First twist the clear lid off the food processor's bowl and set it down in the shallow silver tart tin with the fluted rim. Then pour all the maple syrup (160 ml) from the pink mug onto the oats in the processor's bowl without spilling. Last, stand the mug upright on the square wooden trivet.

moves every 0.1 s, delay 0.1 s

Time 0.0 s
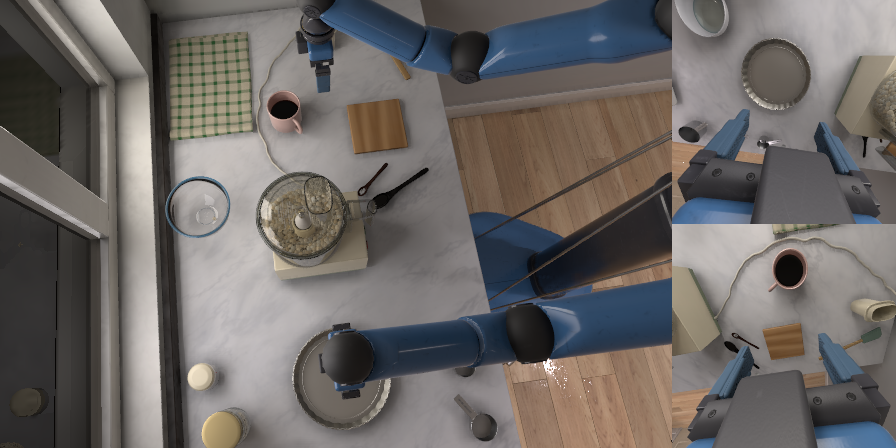C574 R492745414500600500486500599094e566710398 L505743255500600500486500599094e580709265

hold
R500499500500500503500 L501499497499499502500
R499498500499500506500 L503498492499496504500
R498497498498500511500 L506497485498493507500
R498494494498500515500 L509495477496491510500
R504491482498500516500 L513494468496490512500
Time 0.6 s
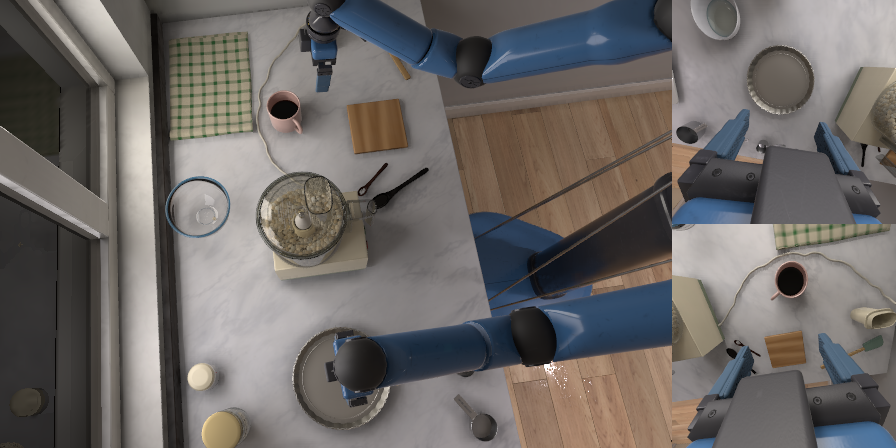C574 R491744413488599498486500599094e570714398 L506742250492600497479502598094e583713264

R509486468498500515500 L517492460496489512500
R513484457498500513500 L519491455496489511500
R515484452498500511500 L520490453496491510500
R516484450498500509500 L521491453497492509500
R515484450499500509500 L521491454497493507500
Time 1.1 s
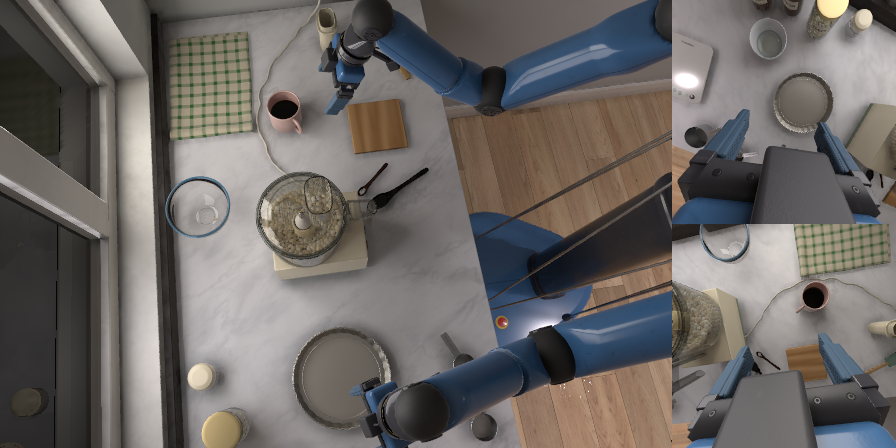C574 R497736393463593495487500599094e582728390 L516737227472595486460502592094e594724257

R515485451499500509500 L520491456497494506500
R514485451498500509500 L519491458498495506500
R513484450498500509500 L516492465499496505500
R511483450498500509500 L512494475499497503500
R507484450498500509500 L507497486499498501500
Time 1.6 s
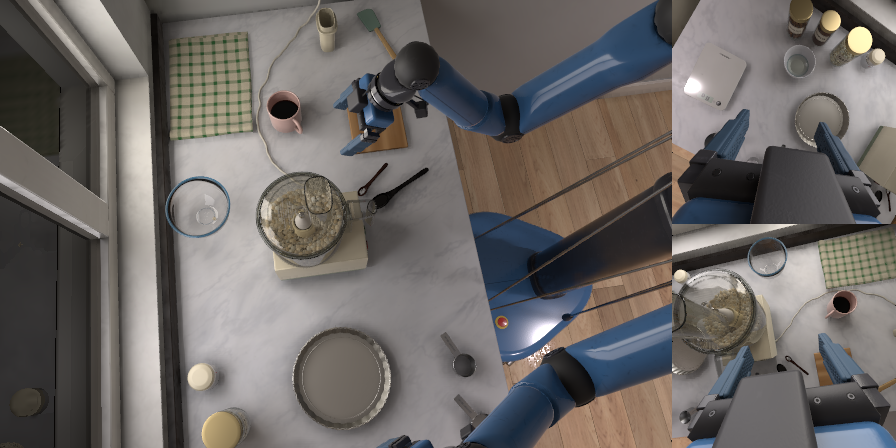C574 R504727365447584493487500599094e591734377 L526733205464591480451500587094e602727248

R503484450499500509500 L503499495
R499484450499500509500
R495484451498500509500
R493486459498499508500
R493489470499499506500 L500500500
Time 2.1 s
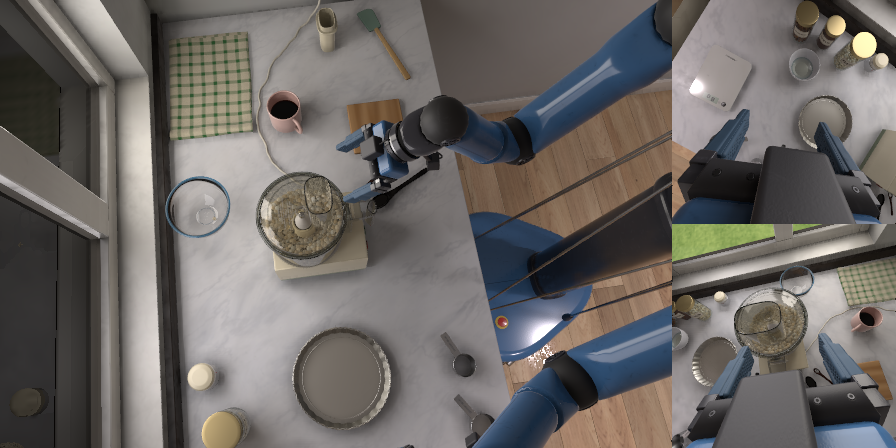C574 R504718338433574491487500599094e594734364 L527732202463591479450500587094e603727246

R496494484
R498498494
hold
hold
hold
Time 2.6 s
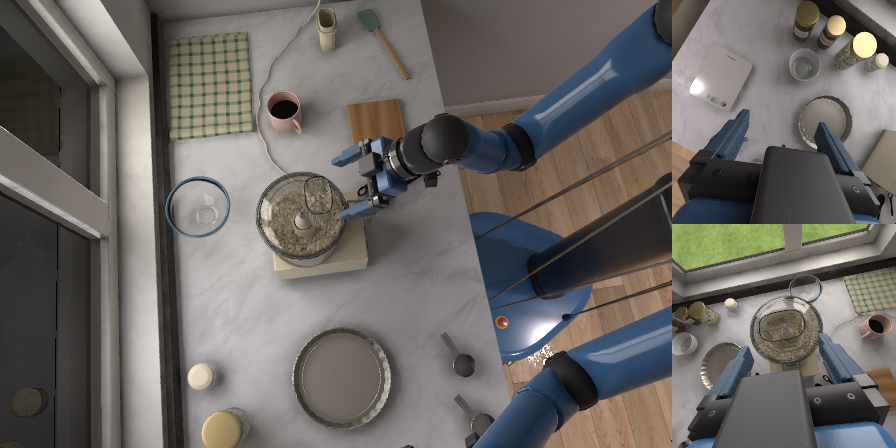C574 R502716331430571491487500599094e593733360 L527732202464591479450500587094e603727246

hold
R494506500
R487513499
R481519498
R478522498500501501500
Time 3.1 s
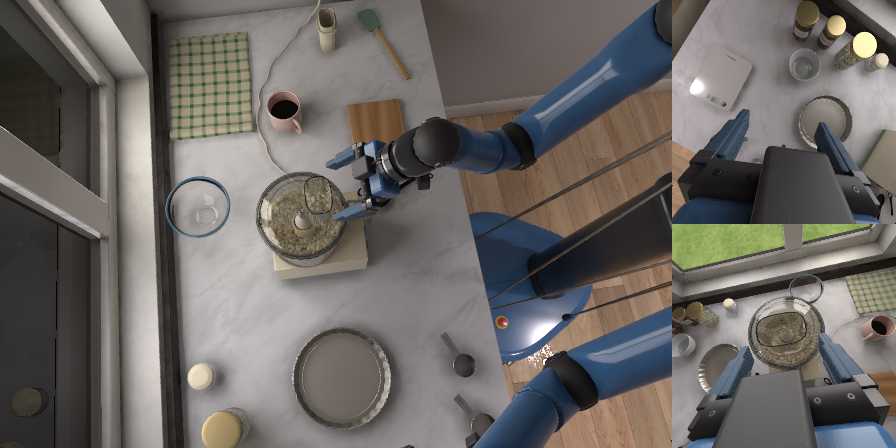C574 R498720331430571491487500599094e593733361 L527732202463591479450500587094e603727246

R479521498
R482518498
R485514498
R488512498
R493507499
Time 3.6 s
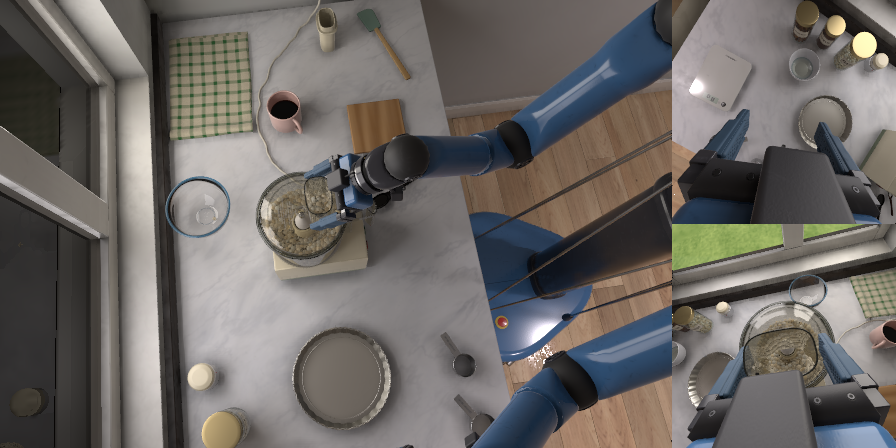C574 R488731330430571491488500599094e591732362 L527732202464591479450500587094e603727246

hold
hold
R501499500500500500460
R501499500500500500460
R500499500500500500460
R500500500500500500460
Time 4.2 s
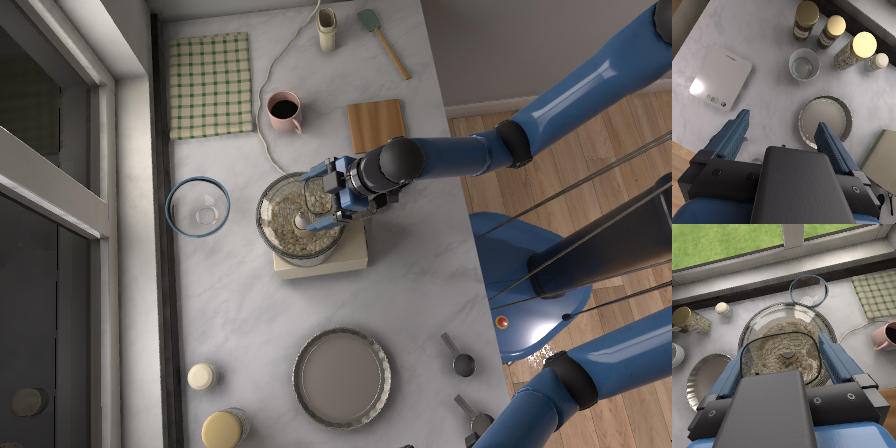C574 R487732330430571491488500599088e591732362 L527732202464591479450500587094e603727246

R500500502500500500490
R500500502500500500490 L500499501
R500500502500500500490
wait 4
R500500502500497500500
R500499502500493500500
R500499503500487500500
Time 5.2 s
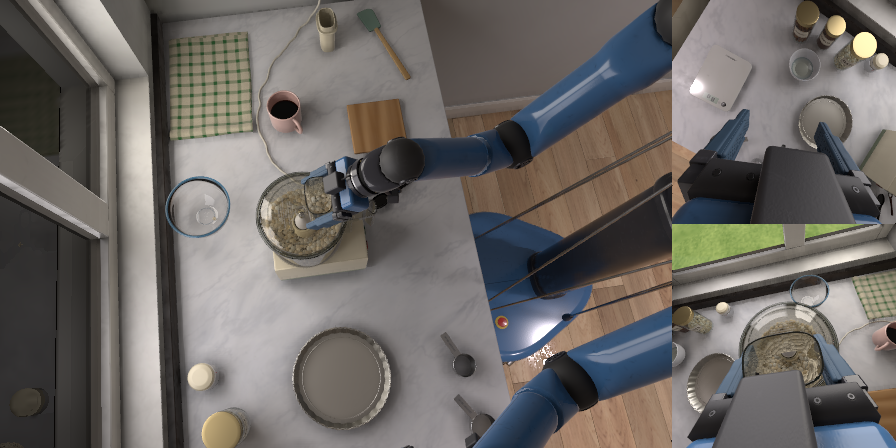C574 R487732329430571491487500599081e591732362 L527732202463591479450500587094e603727246

R500499504500482500500
R499499504500481500500
R499499504500481500500
R499499504500481500500
R499499504500482500500
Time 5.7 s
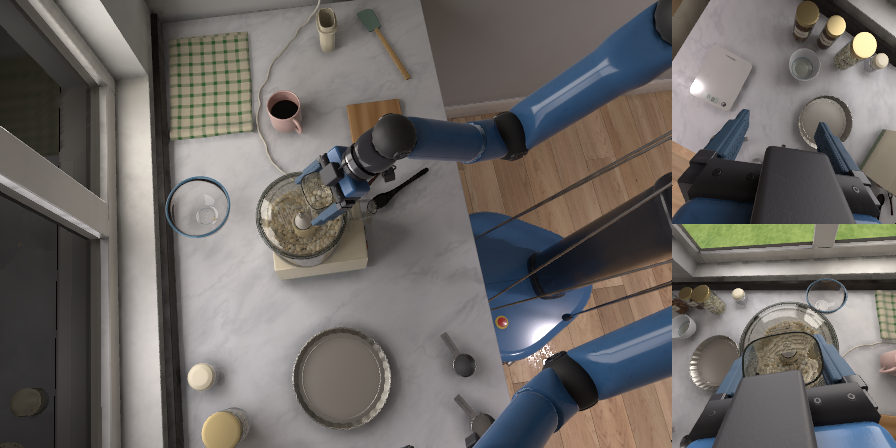C574 R486732331436571469457500590081e589732368 L527732202463591479450500587094e603727246

R499499504500483500500
R499499503500483500500
R499499503500483500500
R499499503500483500500
R499499503500483500500
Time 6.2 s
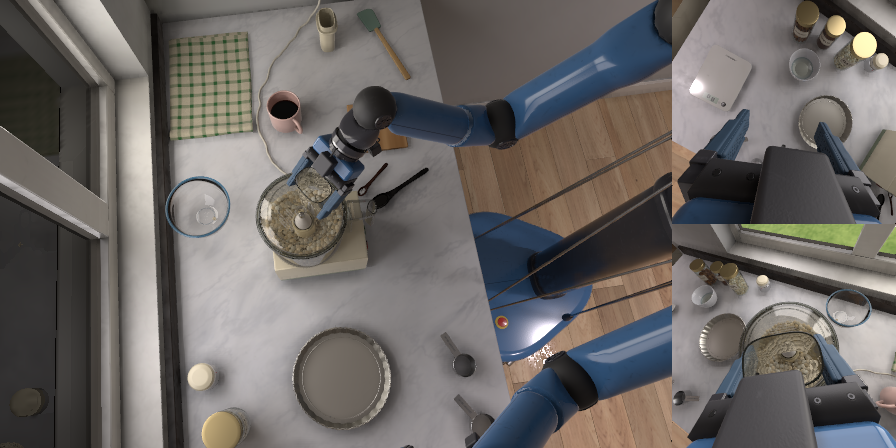C574 R486731332448571452432500573081e584730372 L527732202464591479450500587094e603727246

R499499503500484500500
R499499503500487500500
R499498502500490500500
R500496502
R501493501500498500500
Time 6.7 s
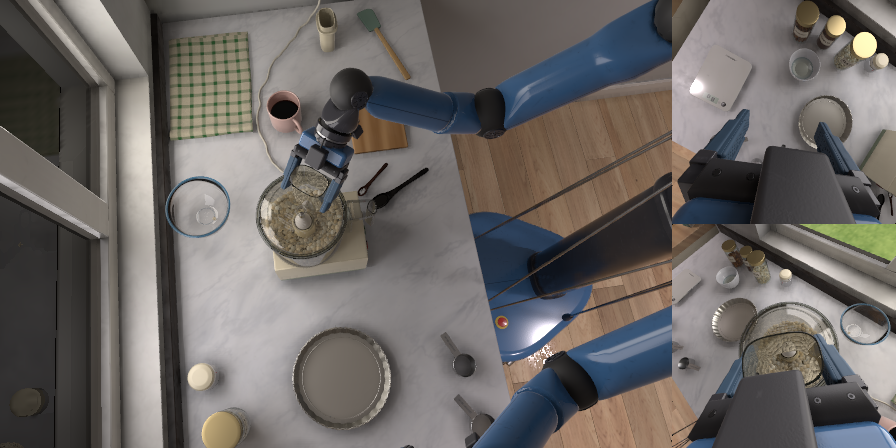C574 R485731332463571439415500552081e578725376 L527732202464591479450500587094e603727246

R501494501
hold
hold
hold
R501488500
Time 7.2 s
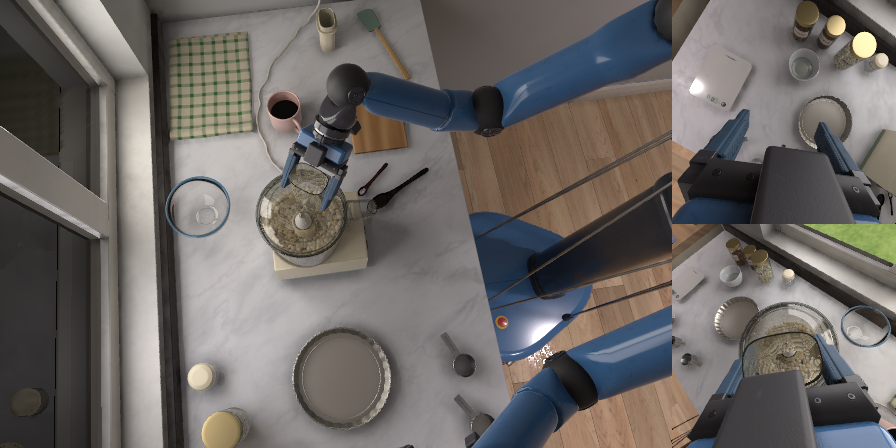C574 R485730333464571439414500551081e577724376 L527732202464591479450500587094e603727246

R501478500
R500474500
R500477500
R501485500
hold
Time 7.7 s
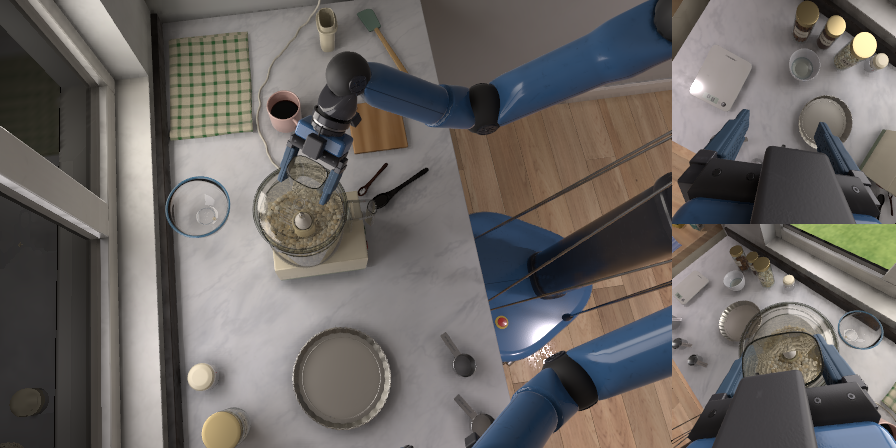C574 R485720333464571439414500551081e574720375 L527732202464591479450500587094e603727246

hold
hold
R503499490500501501500
R506500478500502501500
R510500464500503500500
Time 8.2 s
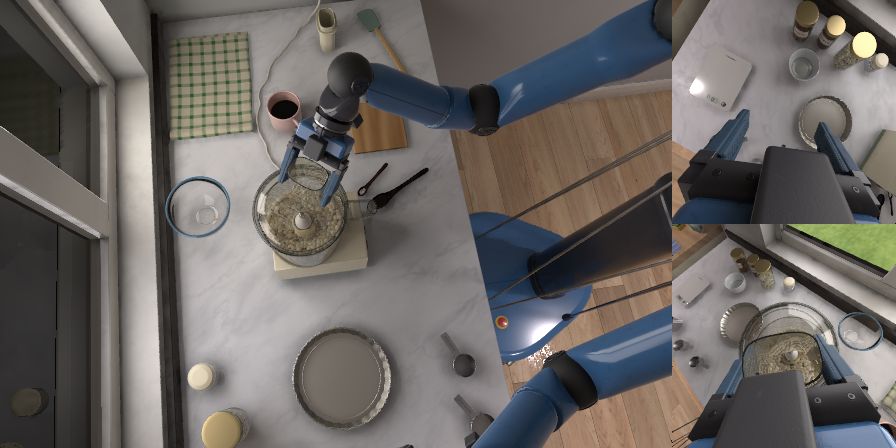C574 R485719330463571439414500552081e574720375 L527732202464591479450500587094e603727246

R513500454499504500500
R515500450499504500500
R515500450500504500500
R515501449500504501500
R515503449499505501500
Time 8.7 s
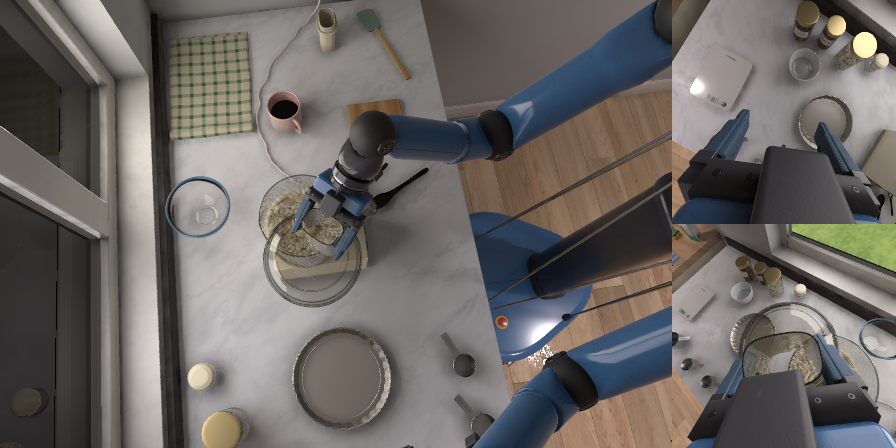C574 R492720304459571443419500558081e579722362 L527732202464591479450500587094e603727246

R515507450499505500500
R514511451499504500500
R514516452499503501500
R513520454500504500500
R512527458500504500500
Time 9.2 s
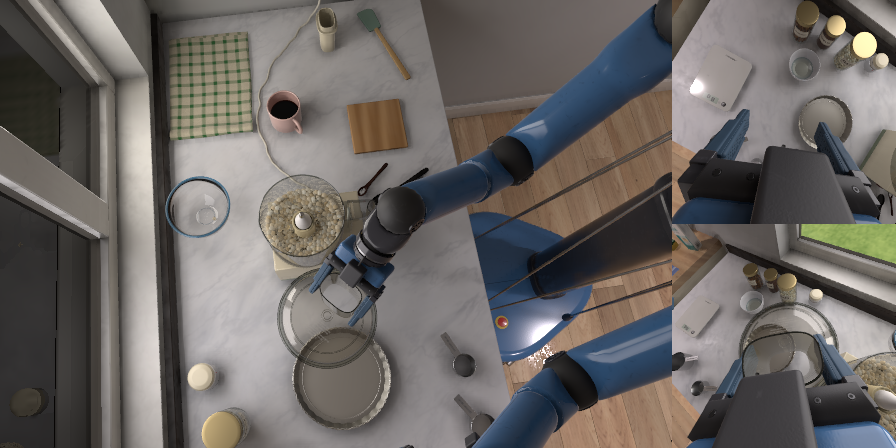C574 R500727276454570446424500565081e585723348 L527732202464591479450500587094e603727246

R511533463499503501500
R510540469499502500500
R508544475499502500500
R507547479500502500500
R506549481500502500500
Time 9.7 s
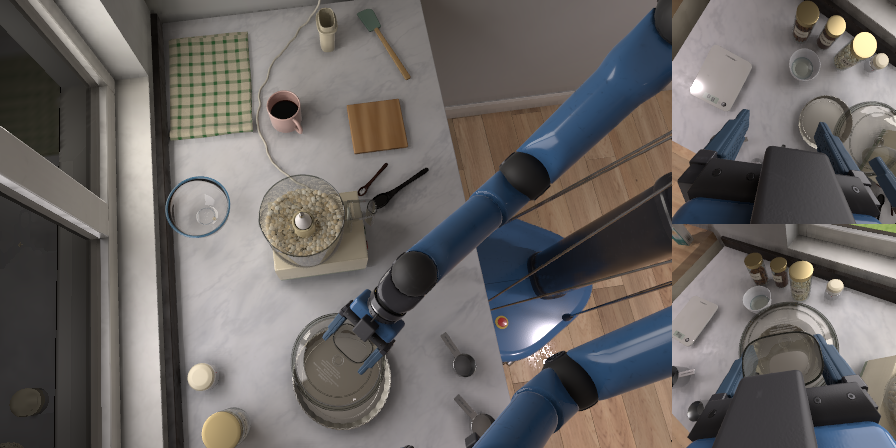C574 R504748258451570448428500569081e592723341 L527732202464591479450500587094e603727246

R505549484
R504550488500501500500
R503550492
R501548497
R500537500
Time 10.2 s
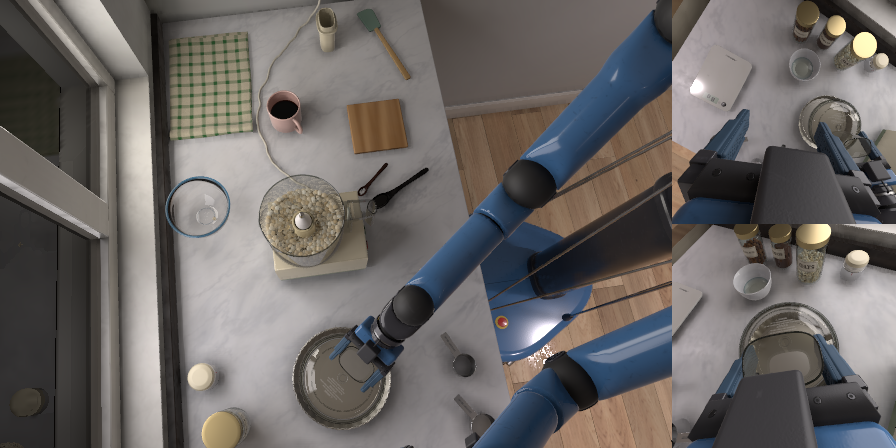C574 R507776250450570449429500570081e592720336 L527732202464591479450500587094e603727246

R500524502
R500512502
hold
hold
R500499501
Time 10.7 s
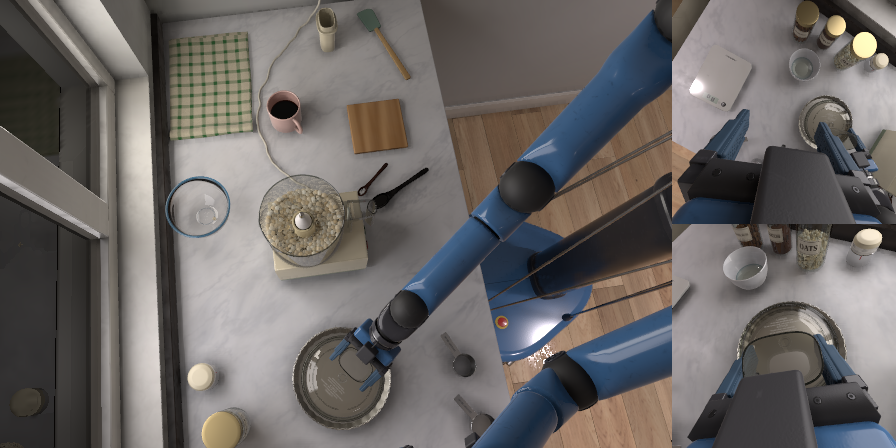C574 R507786250450570449429500570081e589715332 L527732202464591479450500587094e603727246

hold
R500501500e500502500 L501502500
R500508500e501510500 L501509500e501510500
R500516500e501518500 L500517500e500518500
R500520500e501522500 L500520500e500521500
R499518500e501522501 L500518500e500520500
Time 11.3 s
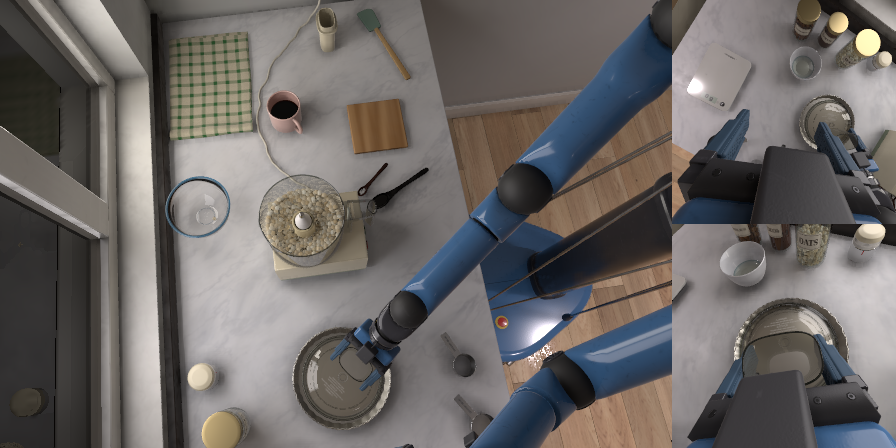C574 R507790250450570449429500570081e589718332 L527737202464591479450500587094e603731246

R500512500e501516501 L500512501e500514500
Re501506500
hold
hold
hold
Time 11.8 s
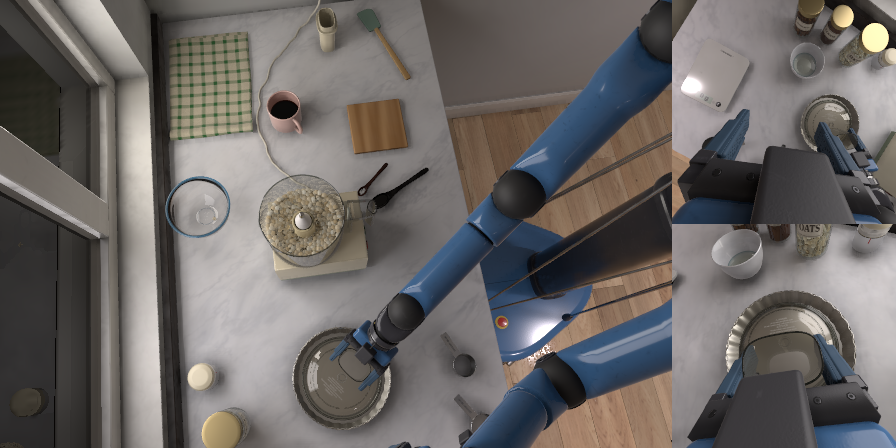C574 R506796250450570449429500570081e589724332 L527742202463591479450500587094e603737246

R500500500
R499500500500500500514
hold
hold
hold
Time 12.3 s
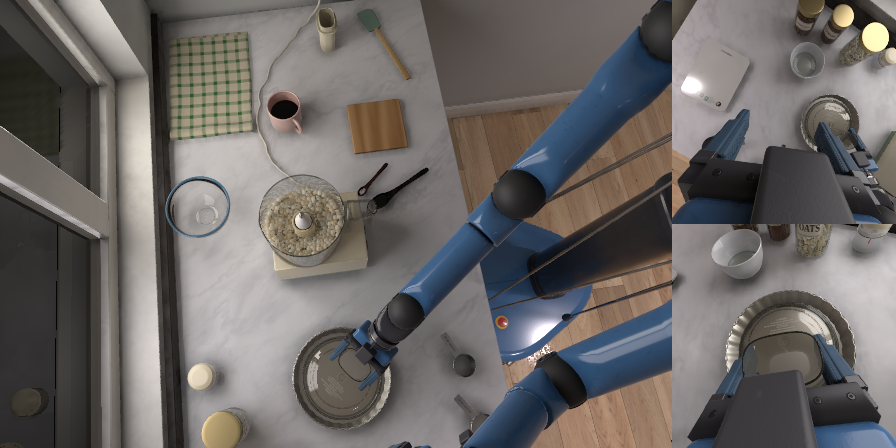C574 R506796250450570449429500570081e588724332 L527742202464591479450500587094e603737246

hold
hold
R502498501
R506492506
R511485511
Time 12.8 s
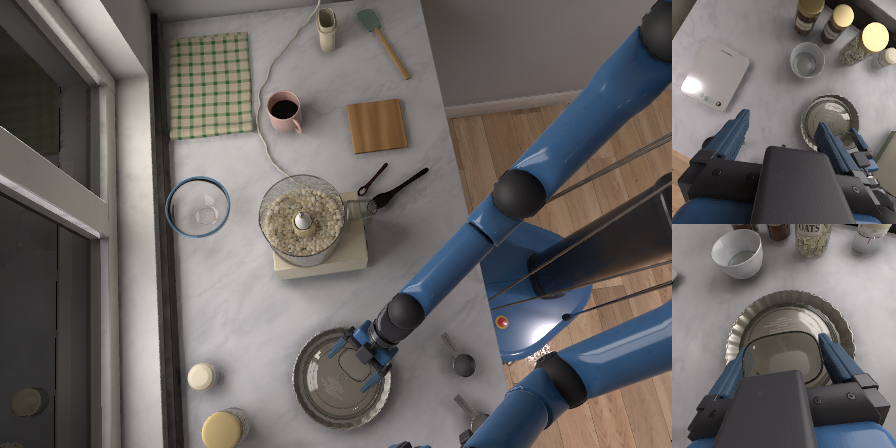C574 R507795250450570449429500570094e589725332 L527742202464591479450500587094e603737246

R516478516
R519473520
R521473526500503501500
R522476533500506500500
R522483540500509500500
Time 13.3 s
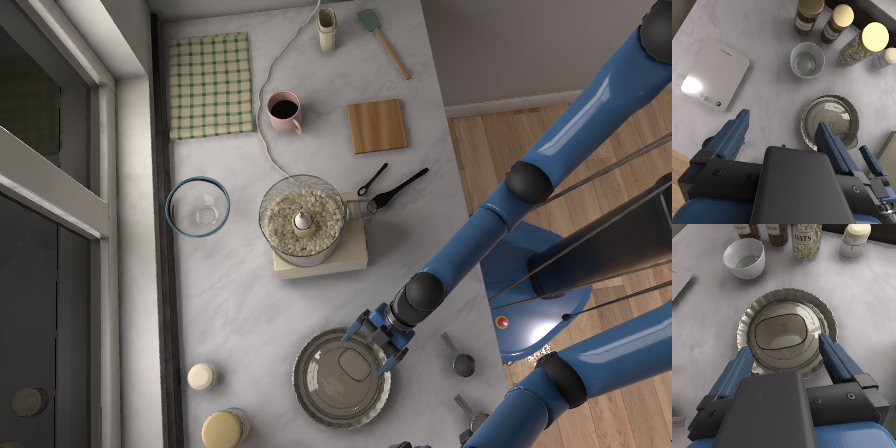C574 R515783260449570450430500572094e602742346 L527742202464591479450500587094e603737246

R519489547500512500500
R518493551500514500500
R518493552500514500500
R518494552500514500500
R517494552500515500500
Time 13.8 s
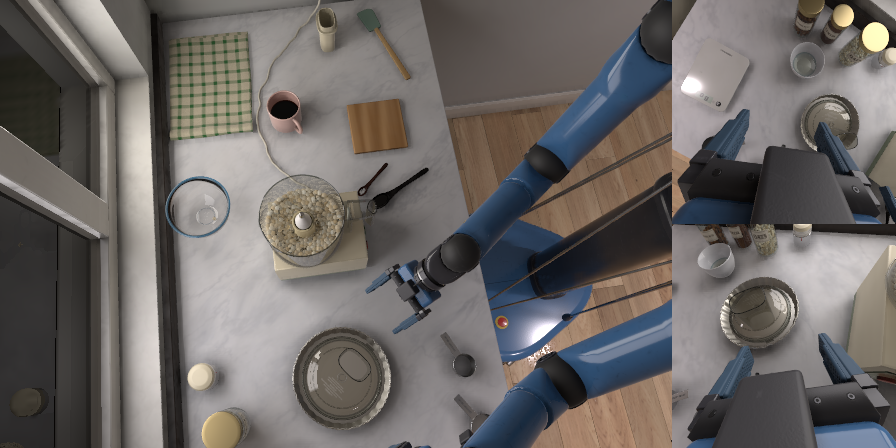C574 R527776285439570462447500585094e618753362 L527742202464591479450500587094e603737246

R517493552500515500500
R518493551500515500500
R517493552501515500500
R515493553501516500500
R511495554500516500500 L500500500
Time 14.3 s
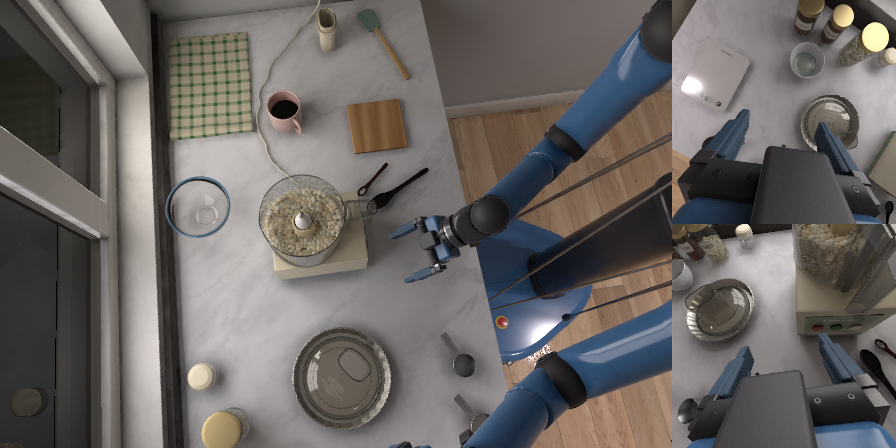C574 R537772314431570480473501596094e633758376 L527742202464591479450500587094e603737246

R507496555500517500500
R500496555501518500500
R493497553501519500500
R487499551500519500500
R480500548500519500500
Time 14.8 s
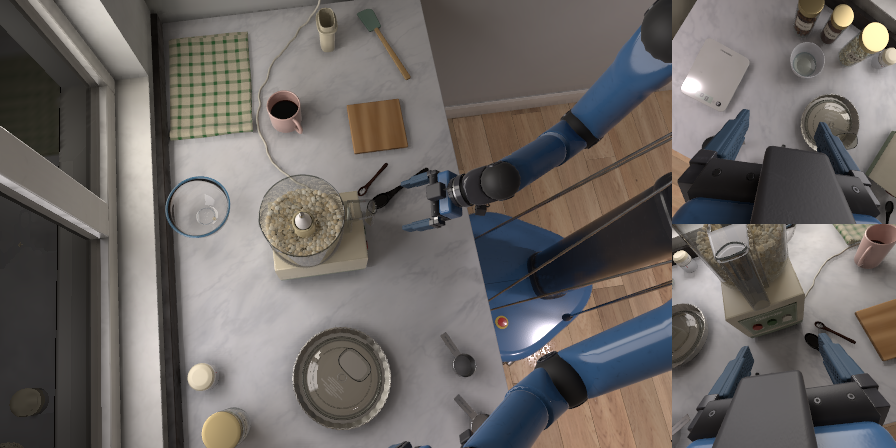C574 R539770343429570503505501600094e642758384 L527742202463591479450500587094e603737246

R473502545501519500500
R466503542501519500500
R461504538501518500500
R459505535500517499500 L500500500
R458505533500517500500
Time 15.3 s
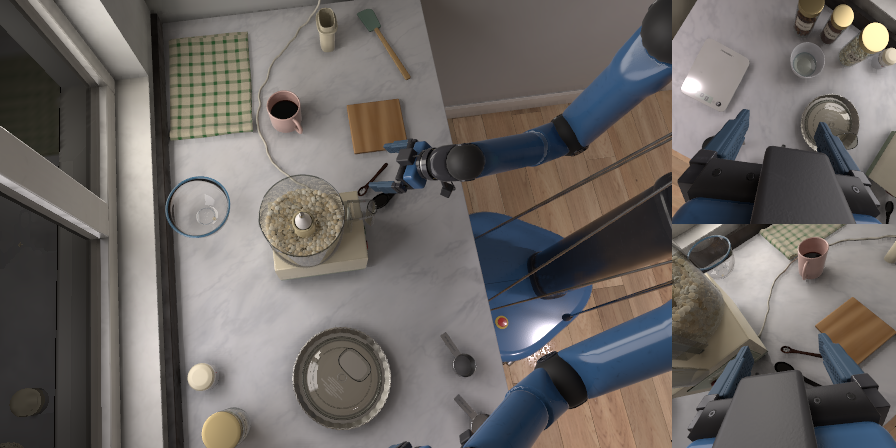C574 R524771367434570527538501592094e632758379 L527742202463591479450500587094e603737246

R457504530500517500500
R456504530501516500500
R456505530501516500500
R457506531500516500500
R457508531500515500500
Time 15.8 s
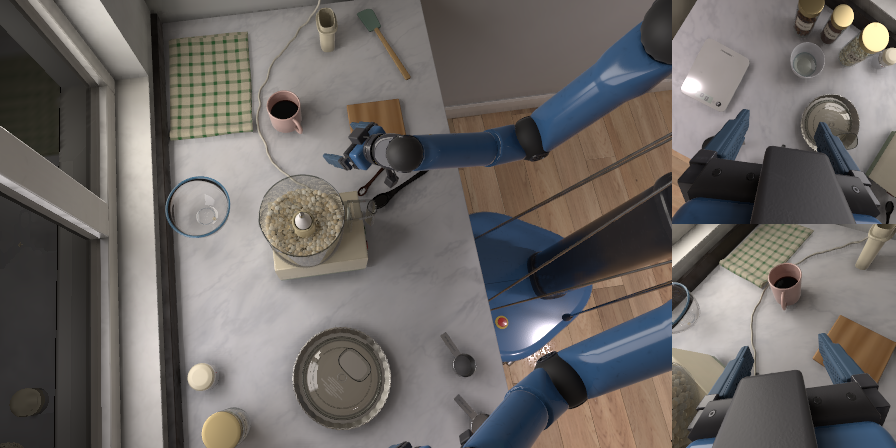C574 R501774384446571546565500576094e608752375 L527742202463591479450500587094e603737246

R463518526500513500500
R473530519500510500500
R484534511500506500500
R493528505
R498518501
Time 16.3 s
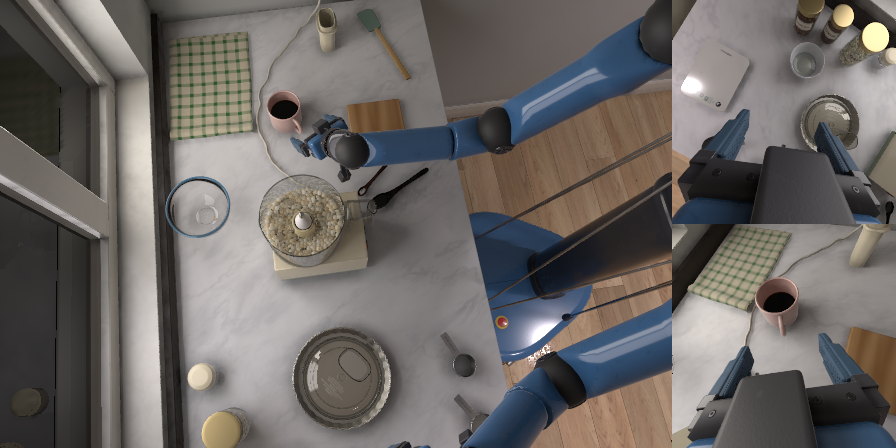C574 R484786397458571557580500560094e588742375 L527742202464591479450500587094e603737246

R500508499
hold
R500500500
hold
R498503503500500500460
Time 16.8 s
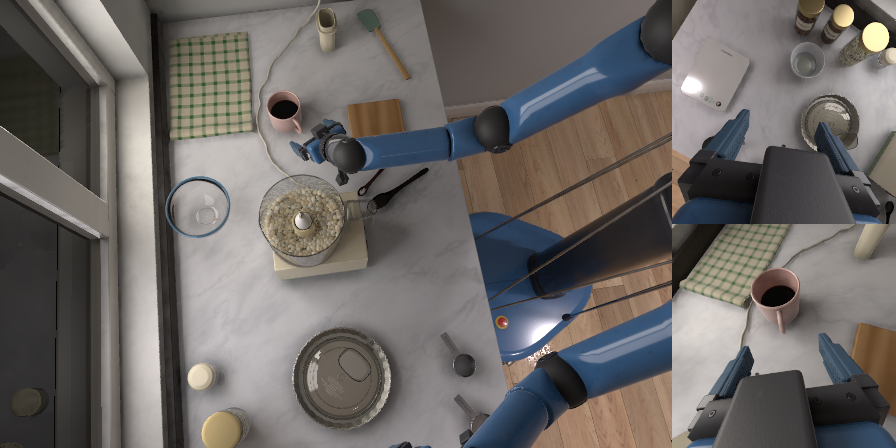C574 R483791397458571557580500560094e587741375 L527742202464591479450500587094e603737246

R495508506500500501460
R492513510500500501460
R490516513
R488515514500500500460
R489513514
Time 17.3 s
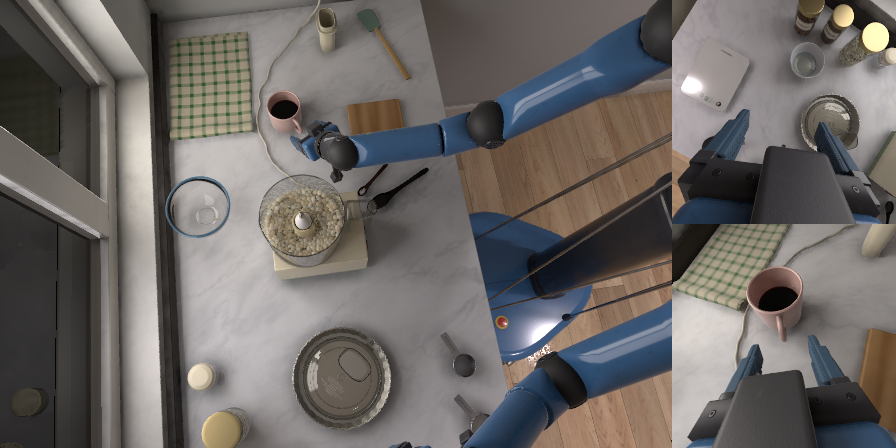C574 R479797402457570557580500560058e582738376 L527742202463591479450500587094e603737246

R490510512
R492507511
R495504507
R498501503
hold
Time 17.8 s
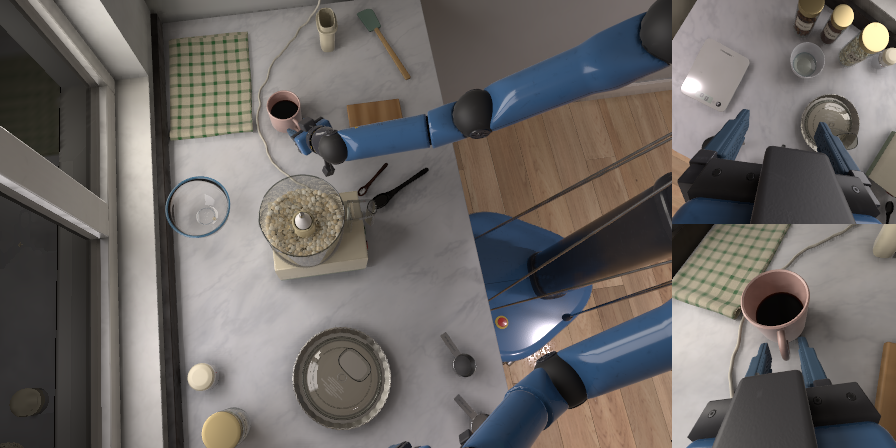C574 R475802407457570557580500560040e574731378 L527742202464591479450500587094e603737246

hold
R500500500500500500460
hold
hold
hold
hold
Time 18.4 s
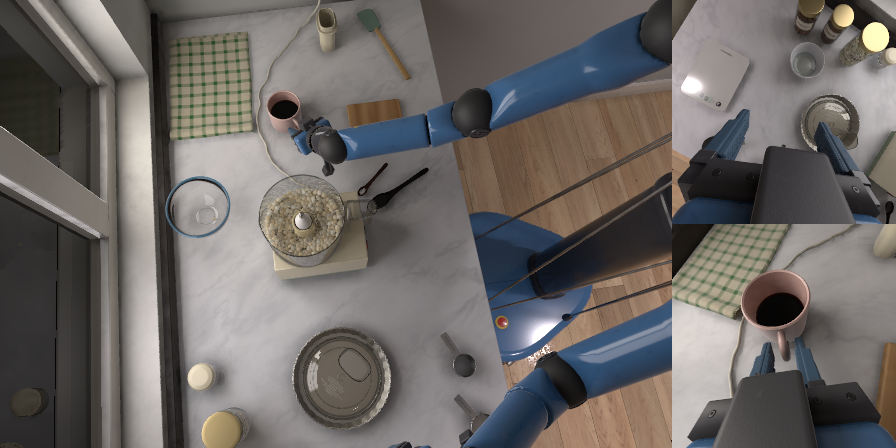C574 R474802407457570557580500560024e573730378 L527742202464591479450500587094e603737246

hold
hold
hold
hold
hold
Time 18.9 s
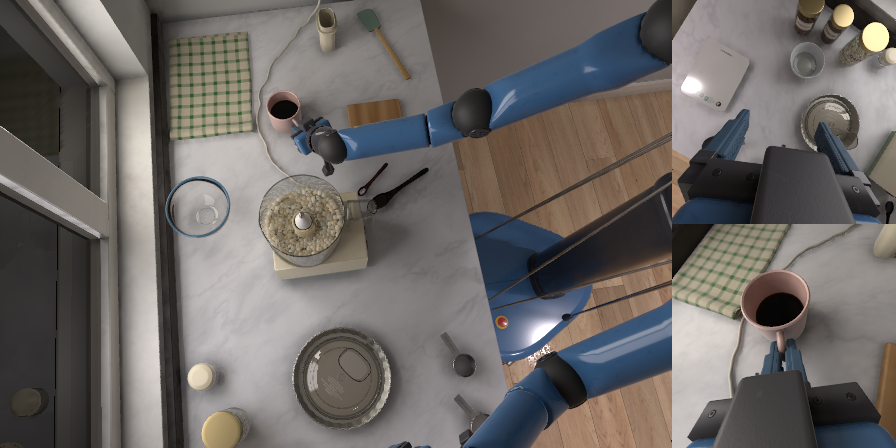C574 R474802407457570557580500560010e573730378 L527742202464591479450500587094e603737246

R501490500
R501479500
R499468500
R501463500
R501466500
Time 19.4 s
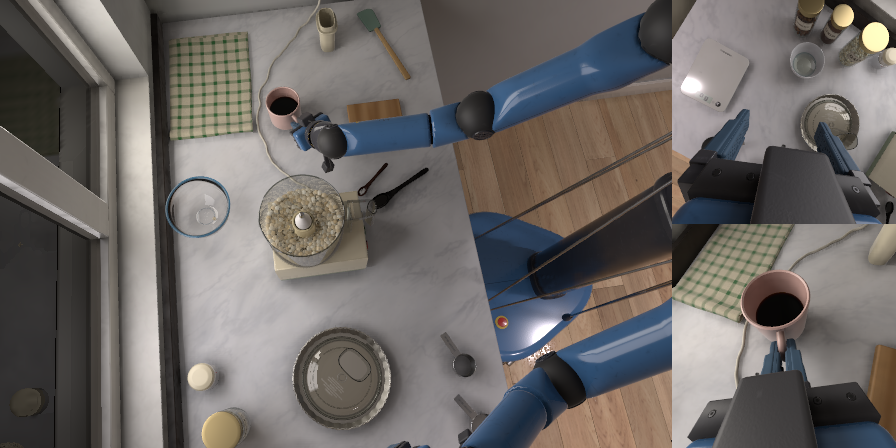C574 R474795407458572556580500560010e577734379 L526742202464591479450500587094e603737246

R500474500501500501500
R500486500
hold
hold
R500497500
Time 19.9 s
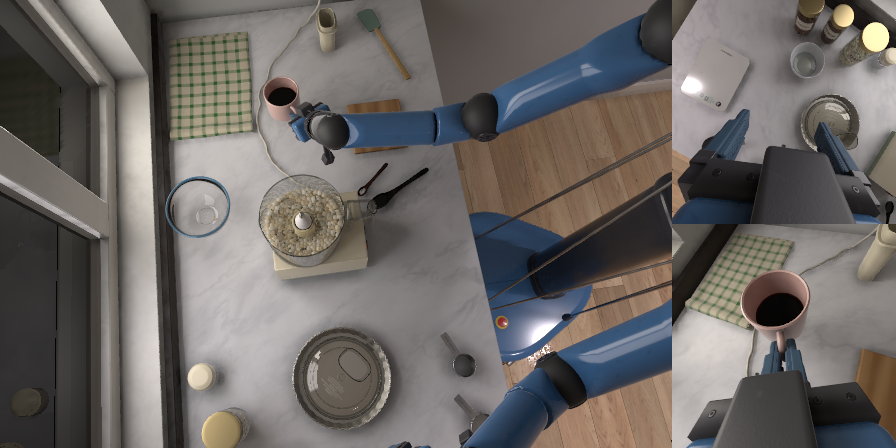C574 R475785407458572556580500560010e579735379 L527742202464591479450500587094e603737246

hold
R501497499502500502500
R503493496502498502500
R506485491503495500500
R509475484504492499500
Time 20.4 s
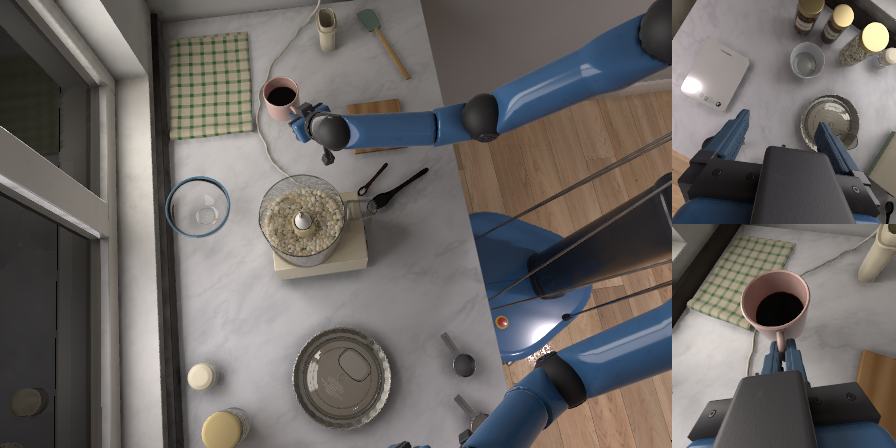C574 R475784407457571556579501561010e580736379 L527742202464591479450500587094e603737246

R513466477505489499500
R516461472506487499500
R517459471507487499500
R516458470507486499500
R515457468506486499500
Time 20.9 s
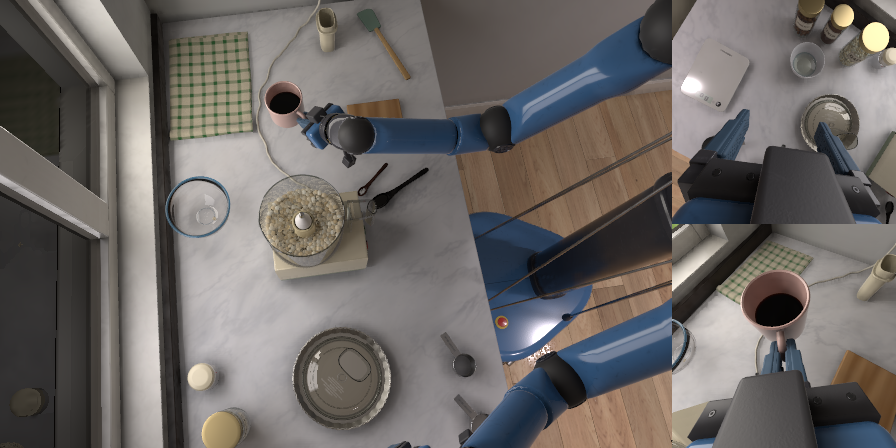C574 R482767394448568551565492576010e590743375 L527742202464591479450500587094e603737246

R516458468506486499500
R516458468506486499500
R517459467506485499500
R518459466506485499500
R519462465507485499500
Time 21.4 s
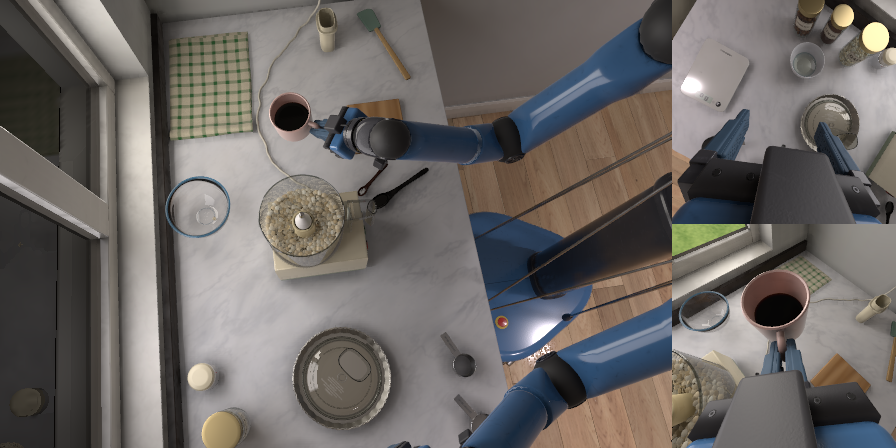C574 R490744376438566542541482590010e594745370 L527742202464591479450500587094e603737246

R519465464507484499500
R519470464507483499500
R519475464506483499500
R519483465506484499500
R519492466506485499500
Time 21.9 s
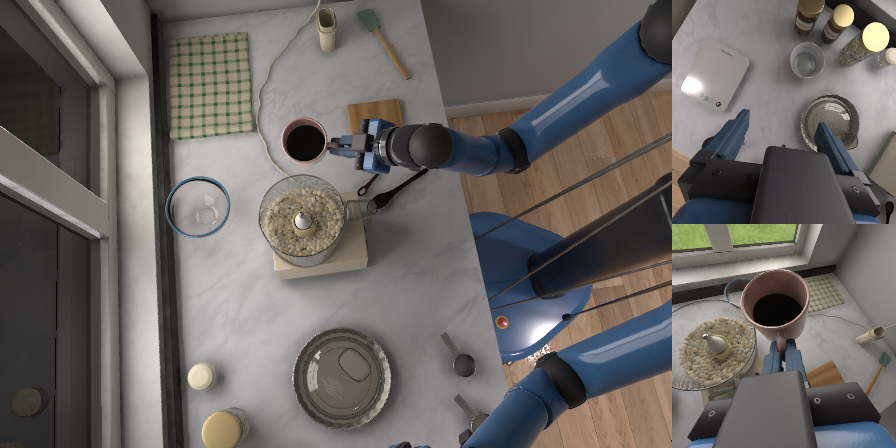C574 R501728357430565528511470595010e595745363 L527742202464591479450500587094e603737246

R516500470505487499500
R512503478504490500500
R507503487503494500500
R503500495501497501500
hold
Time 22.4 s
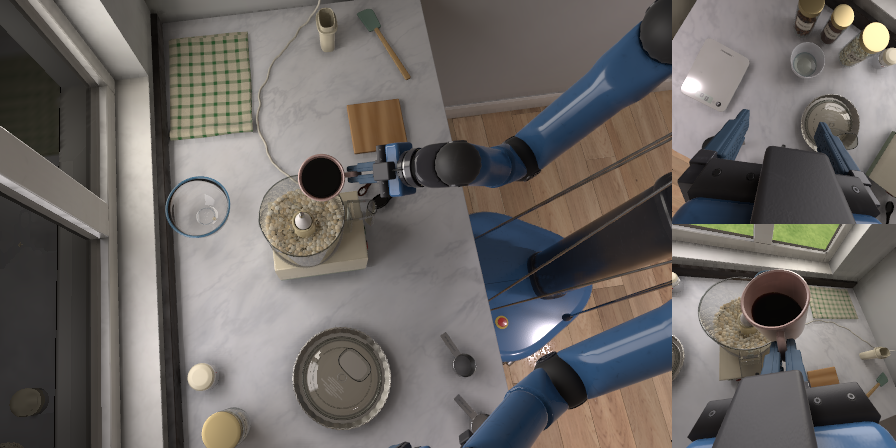C574 R508728343427566519489462592010e600746360 L527742202464591479450500587094e603737246

hold
hold
hold
R501497499499500502500
hold
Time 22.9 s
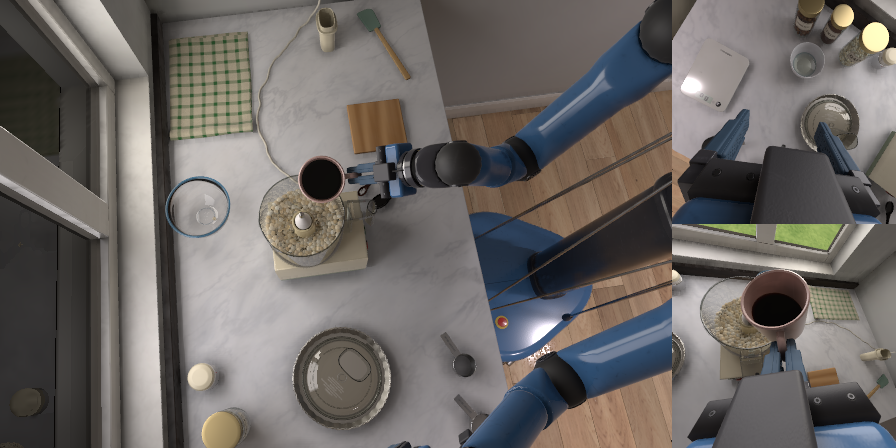C574 R508728343427566518488462592010e600746360 L527742202464591479450500587094e603737246

R502497500
hold
hold
hold
R501497501505500502500
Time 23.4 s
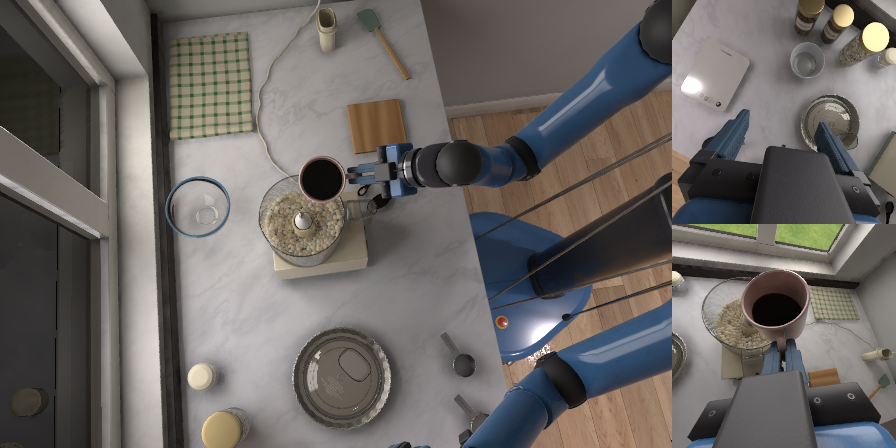C574 R508727343427566517489463592010e600746360 L527742202464591479450500587094e603737246

R501496501510500503500
R501496501514500503500
R501496501517500503500
R500496500518500504500
R501498499518500504500
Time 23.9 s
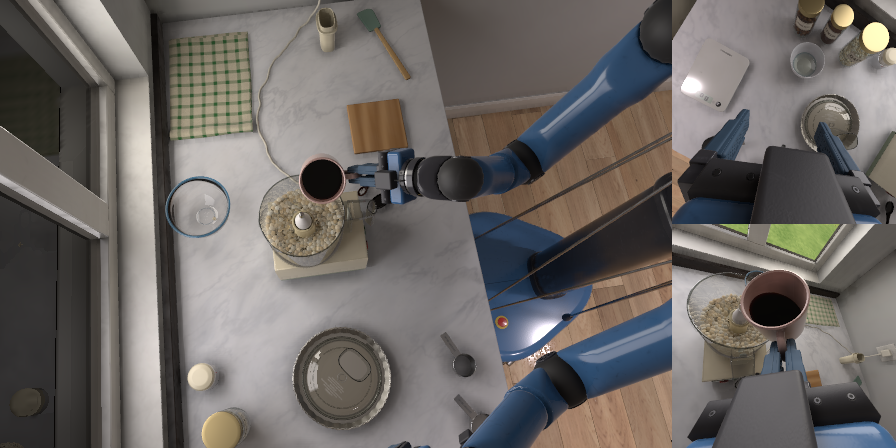C574 R508727344425559530490445583010e601746358 L527742202464591479450500587094e603737246

R501498500517500503500
R501498499515500503500
R501499498514500503500
R502500498514499503500
R502499499513499503500
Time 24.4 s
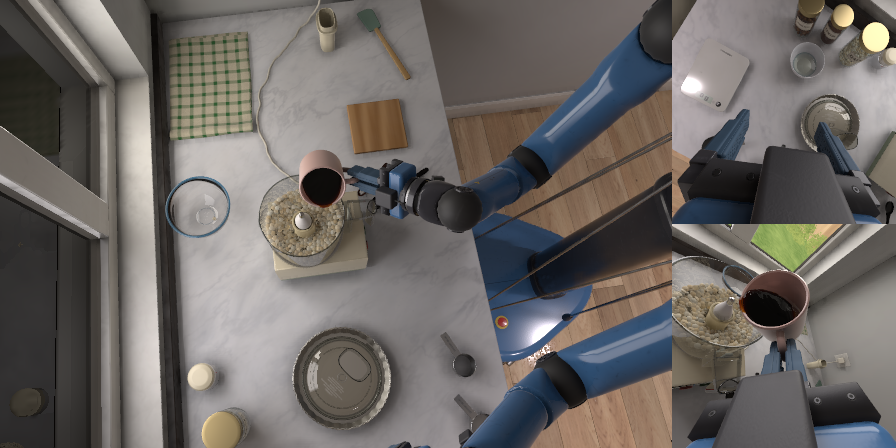C574 R508727343423544547493421561010e605747355 L527742202464591479450500587094e603737246

R501499498511500503500
R501500498511500503500
R501500498511500503500
R502500498511500502500
R502499497511500502500
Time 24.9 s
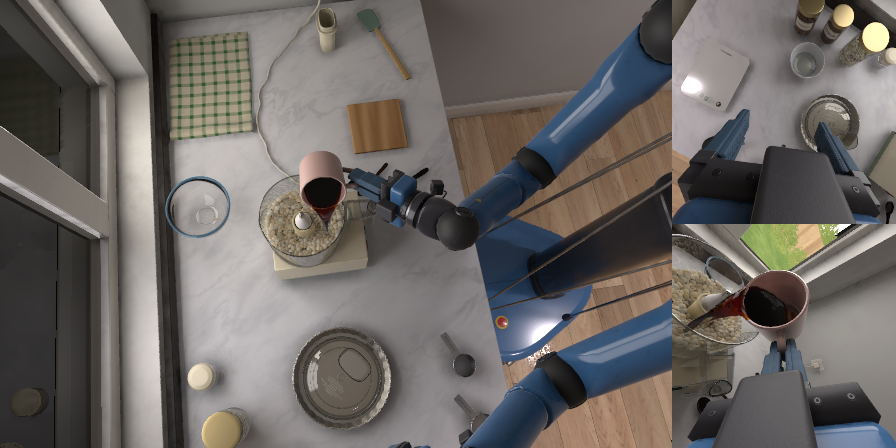C574 R508727342422530555495409542010e608748355 L527742202464591479450500587094e603737246

R501498497511500503500
R501496497511500503500
R501496497512500502500
R502496497512500502500
R502496496511500503500
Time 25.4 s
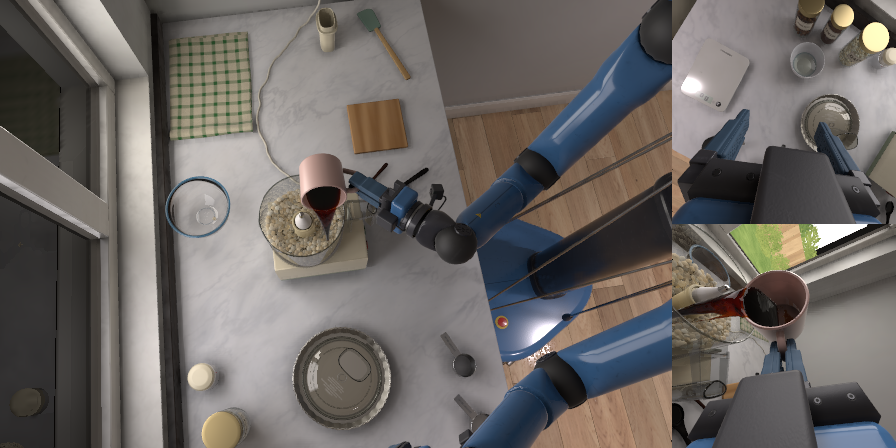C574 R508727340421515560498402521010e609749355 L527742202464591479450500587094e603737246

R501497496511500503500
R501497496512500502500
R502496495513500502500
R502494494515500503500
R502492494515500503500
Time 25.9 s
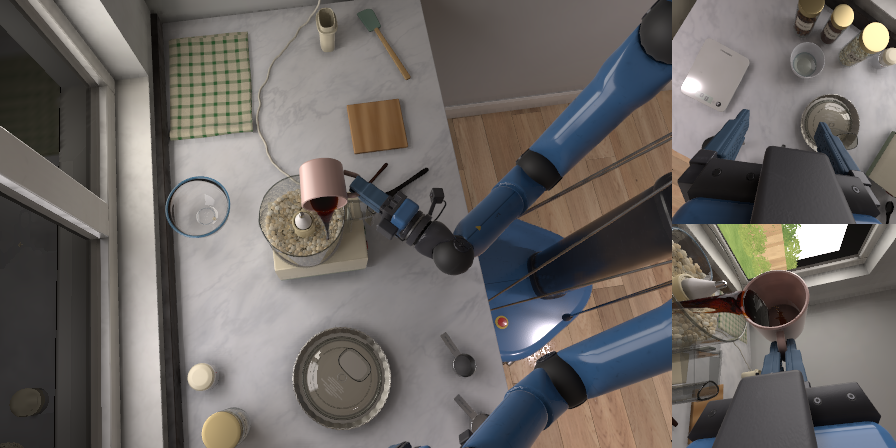C574 R509726338421499562500400499010e611749355 L527742202464591479450500587094e603737246

R501492494515500502500
R501492494516500503500
R502493494515500503500
R502494494514500502500
R501493495513500502500
